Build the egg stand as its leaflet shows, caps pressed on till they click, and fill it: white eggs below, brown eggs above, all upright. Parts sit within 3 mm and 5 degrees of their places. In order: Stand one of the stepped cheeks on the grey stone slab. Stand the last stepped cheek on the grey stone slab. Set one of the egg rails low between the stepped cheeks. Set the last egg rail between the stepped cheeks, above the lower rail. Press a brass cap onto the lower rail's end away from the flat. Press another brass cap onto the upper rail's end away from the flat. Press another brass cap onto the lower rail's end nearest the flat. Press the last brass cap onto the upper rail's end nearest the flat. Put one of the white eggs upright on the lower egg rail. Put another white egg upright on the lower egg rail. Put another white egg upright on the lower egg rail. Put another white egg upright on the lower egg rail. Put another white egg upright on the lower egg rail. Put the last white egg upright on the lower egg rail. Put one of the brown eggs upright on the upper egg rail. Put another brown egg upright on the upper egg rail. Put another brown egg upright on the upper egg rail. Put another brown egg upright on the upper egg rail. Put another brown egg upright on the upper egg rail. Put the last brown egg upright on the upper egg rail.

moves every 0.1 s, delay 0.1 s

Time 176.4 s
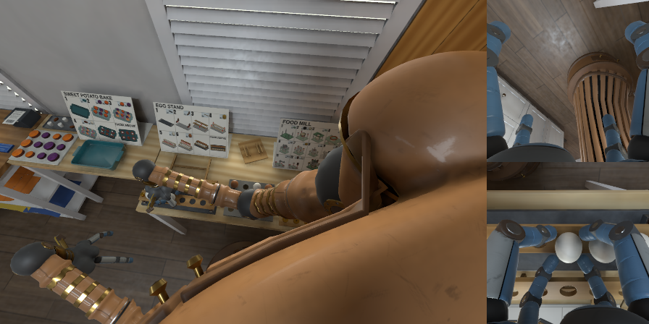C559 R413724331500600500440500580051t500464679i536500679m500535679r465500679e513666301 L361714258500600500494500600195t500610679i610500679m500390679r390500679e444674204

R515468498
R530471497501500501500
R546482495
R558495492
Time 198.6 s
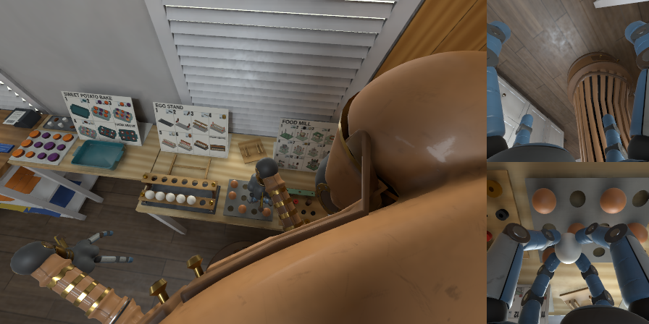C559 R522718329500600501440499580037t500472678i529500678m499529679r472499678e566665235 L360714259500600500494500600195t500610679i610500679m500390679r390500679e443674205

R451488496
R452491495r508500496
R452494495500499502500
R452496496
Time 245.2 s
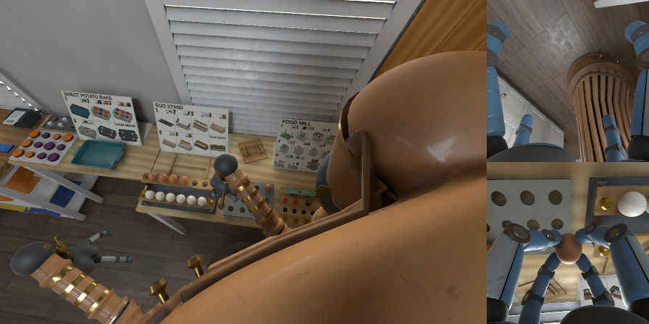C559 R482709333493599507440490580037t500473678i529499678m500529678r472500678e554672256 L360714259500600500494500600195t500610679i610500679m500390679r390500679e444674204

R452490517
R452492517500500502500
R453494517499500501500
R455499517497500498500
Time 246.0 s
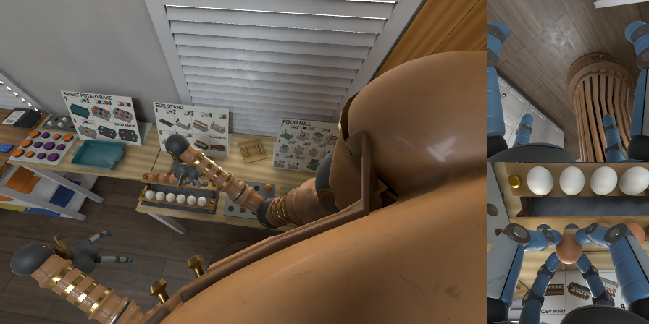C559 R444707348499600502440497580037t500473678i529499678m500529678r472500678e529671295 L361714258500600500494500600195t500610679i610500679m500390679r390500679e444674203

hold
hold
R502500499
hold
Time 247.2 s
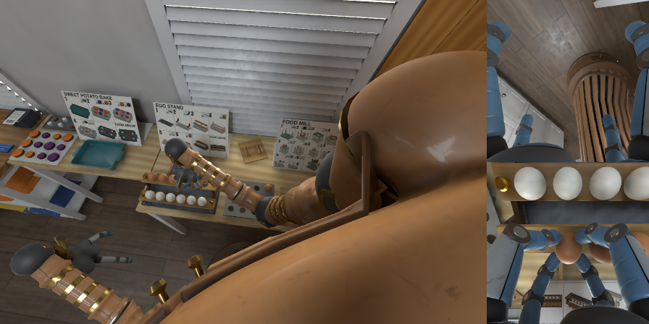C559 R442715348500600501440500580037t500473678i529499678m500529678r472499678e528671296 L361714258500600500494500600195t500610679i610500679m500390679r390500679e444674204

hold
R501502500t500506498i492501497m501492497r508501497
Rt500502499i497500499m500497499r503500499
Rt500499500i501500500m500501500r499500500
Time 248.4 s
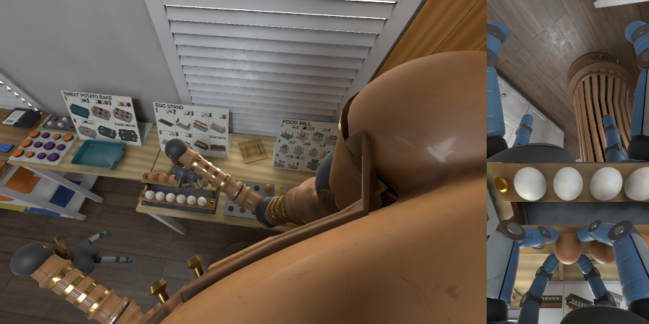C559 R442714348500600500440500580048t500466678i534499678m500534678r467499678e528671296 L361714258500600500494500600195t500610679i610500679m500390679r390500679e444674204

R517469499503500505500
R534479498504500506500
R548493498506500506500
R554504499t500499500
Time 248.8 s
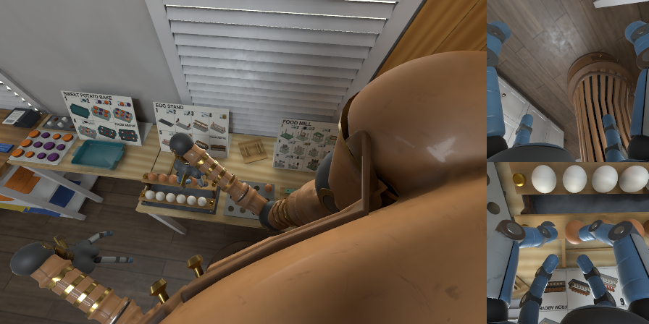C559 R449703347493600505440492580049t500466678i535500679m500535679r466499679e534673289 L361714258501600500494500600195t500610679i610500679m500390679r390500679e444674204

R554509501r499501500
R551512501500500498500m500501500
R550513500500500497500
R550512499499501496500
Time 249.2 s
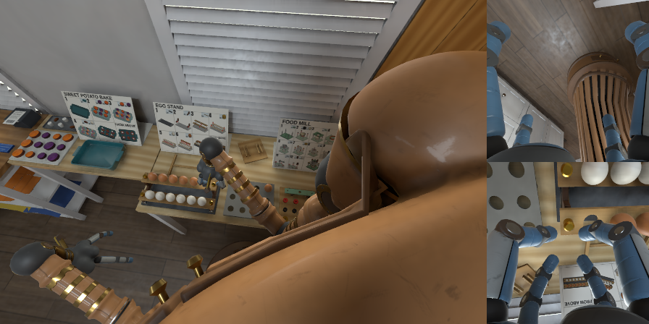C559 R471706348490599508440488579050t500465678i535500679m500535679r465500679e545674272 L360714258500600500494500600195t500610679i610500679m500390679r390500679e444674204

R550511498499501496500
R551512498499500497500
R552512499498500497500
R551512499498500497500
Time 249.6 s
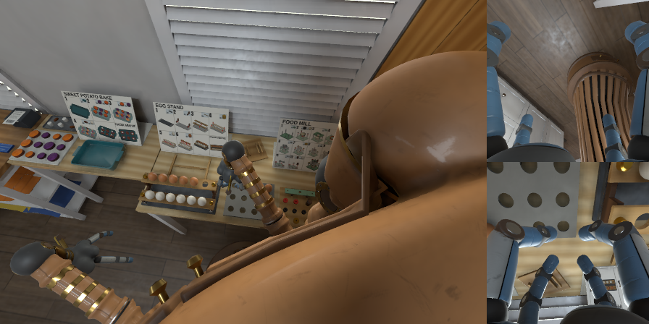C559 R493711347494600507440491579051t500465678i535500679m500536679r465500679e551673259 L361714258501600500494500600195t500610679i610500679m500390679r390500679e444674204

R550513499498500497500e504496480
R550513500498501497500
R550513500499501497500
R549514500499500498500e514496490
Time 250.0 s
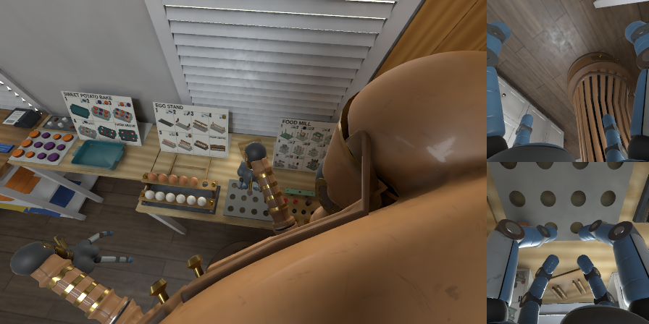C559 R516717347497600503440496580051t500465678i535500679m500536679r465500679e554671250 L360714259500600500494500600195t500610679i610500679m500390679r390500679e444674204

R547514500499500498500e514496492
R537512500499500499500
R525511500499500499500
R512508500499500499500
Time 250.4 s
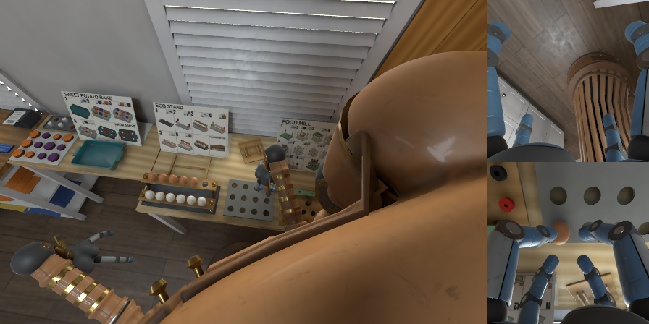C559 R535723347499600501440499580051t500465678i535500679m500536679r465500679e558670246 L360714259500600500494500600195t500610679i610500679m500390679r390500679e443674204

hold
R501500499
hold
hold
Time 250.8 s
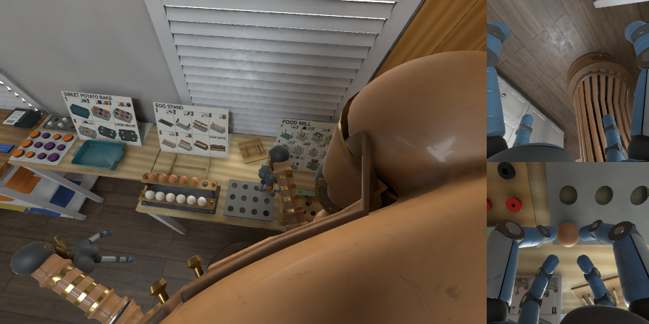C559 R538725347500600500439500580051t500465678i535500679m500536679r465500679e558670246 L360714259500600500494500600195t500610679i610500679m500390679r390500679e444674204

R500505499
R499513499
R499518499
R500518499
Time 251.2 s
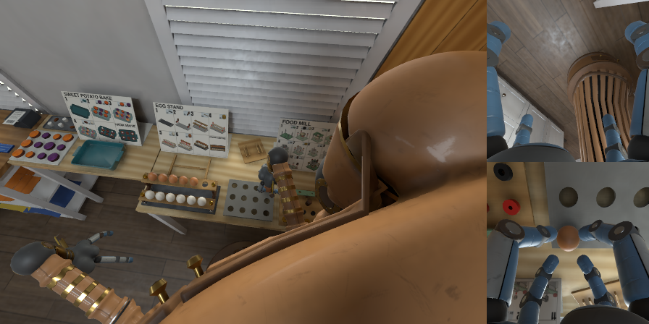C559 R538729347500600500439500580051t500465678i535500679m500536679r465500679e558670245 L360714259500600500494500600195t500610679i610500679m500390679r390500679e443674204

R501515499
R501511500
R501507500
R501502500
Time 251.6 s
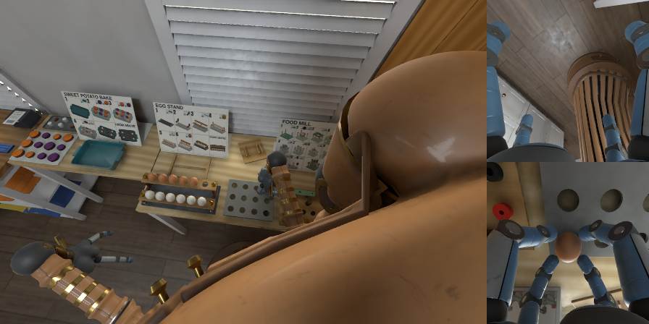C559 R538735347500600500439500580051t500465678i535500679m500536679r465500679e558669245 L360714259500600500494500600195t500610679i610500679m500390679r390500679e443674204

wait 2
Rt500501501i498500500m500498500r502500500
Rt500506501i492500500m500493500r508500500
Rt500512500i488500500m500488500r512500500
Rt500503499i497500499m500497499r503500499
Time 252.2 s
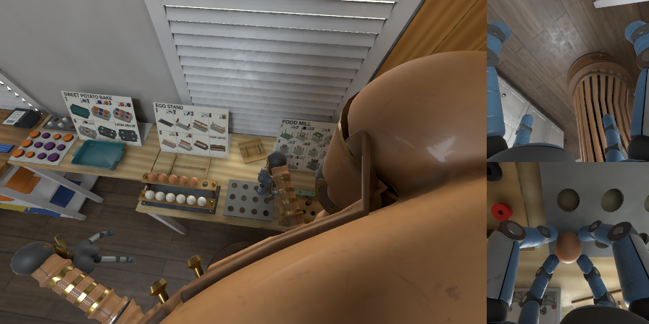C559 R538736347500600500439500580047t500466679i533500679m500534679r467500679e558669245 L360714259500600500494500600195t500610679i610500679m500390679r390500679e443674204

Rt500504497i493500496m500494496r506500496
Rt500506496i489500494m500490494r510500494
Rt500505498i492500496m500493497r508500496
R500493499t500505498i491500496m500492497r508500497
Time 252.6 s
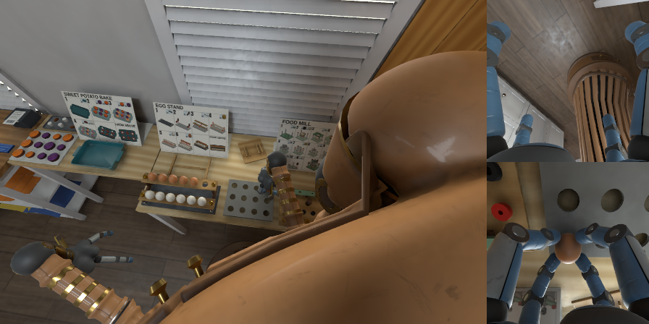C559 R538736347500600500439500580038t500471678i529500679m500529678r471500678e558669245 L360714259500600500494500600195t500610679i610500679m500390679r390500679e443674204

R498485499i490500496m500491497r510500496
R489480500501500500500t500506497i489500495m500490496r511500495
R478478500
R466478499501500500500
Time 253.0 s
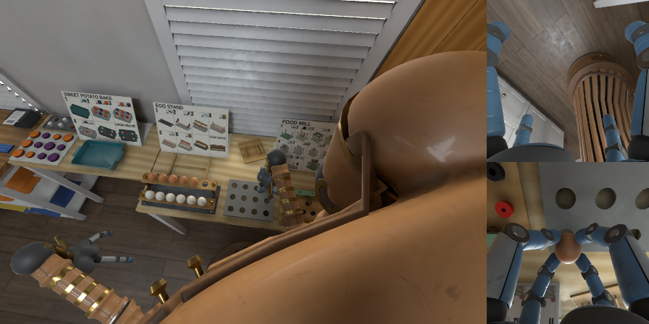C559 R536730347500600501440499580037t500471678i529500678m500529678r472500678e558670245 L360714259500600500494500600195t500610679i610500679m500390679r390500679e443674204

R457479499501500501500
R454480499502500502500
R455482498
R455483497502500502500
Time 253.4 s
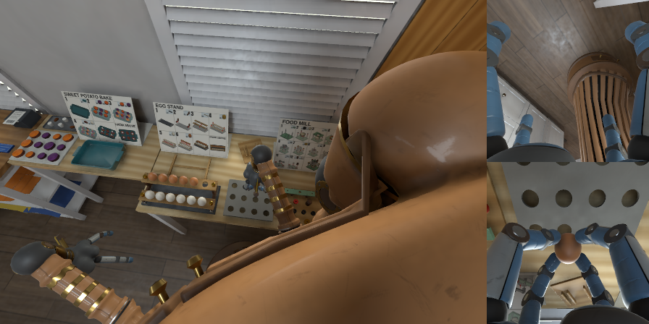C559 R518721347499600503440497580037t500472678i528500678m500529678r472500678e557671250 L360714259500600500494500600195t500610679i610500679m500390679r390500679e444674204

R454483496502500503500
R453483497502500503500
R453482499502500503500
R453483499501499504500
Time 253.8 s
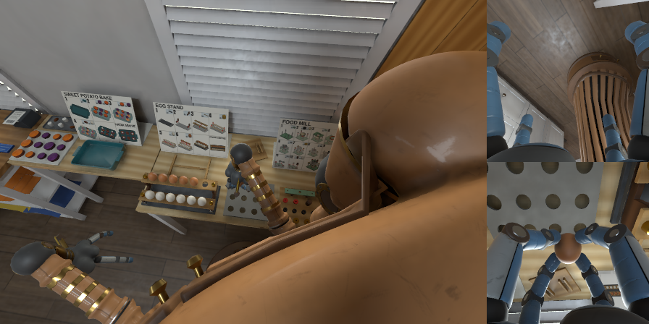C559 R497714346496600507440493580037t500472678i528500678m500529678r472500678e553673257 L360714259500600500494500600195t500610679i610500679m500390679r390500679e444674204

R453484499501499504500
R454486498
R454489498500500502500
R454494499497500500500
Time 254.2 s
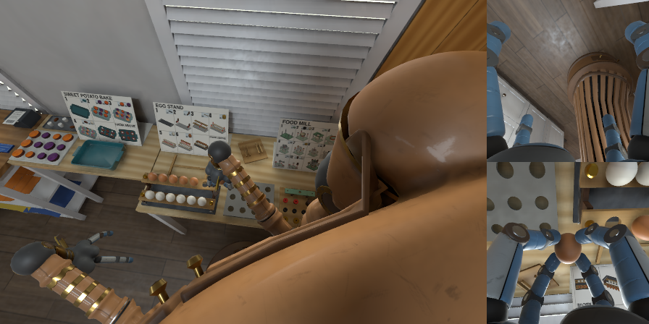C559 R476707346493599509440489579037t500472678i528500678m500529678r472500678e547674269 L361714258500600500494500600195t500610679i610500679m500390679r390500679e444674204

R455499499495500497500
R467506500495500495500
R482511501495500496500
R494509500497499498500
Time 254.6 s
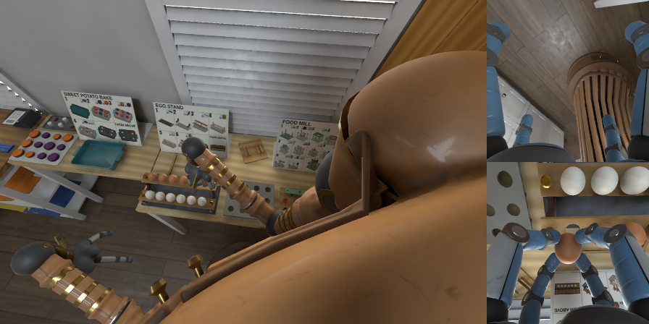C559 R457707345498600503440496580037t500472678i528500678m500529678r472500678e537673285 L361714258500600500494500600195t500610679i610500679m500390679r390500679e444674204

R500503500499499500500
hold
hold
R501507500
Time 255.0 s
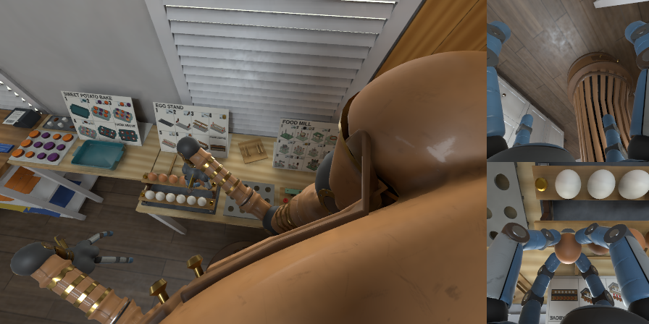C559 R455709345500600500439500580037t500472678i528500678m500529678r472500678e535673287 L361714258500600500494500600195t500610679i610500679m500390679r390500679e444674204

R501514501
R502514501
R502509500
R502504499
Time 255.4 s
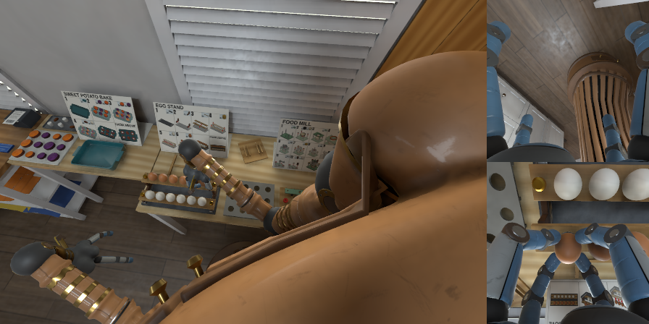C559 R455714346500600500439500580037t500472678i528500678m500529678r472500678e536673286 L361714258500600500494500600195t500610679i610500679m500390679r390500679e444674204

R501501500m501490496
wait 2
R501501500t500504498i491500496m501492496r508500497
R501502500500501500500t500501499i497500499m500497499r503500499
Rt500499500i501500500m500501500r499500500
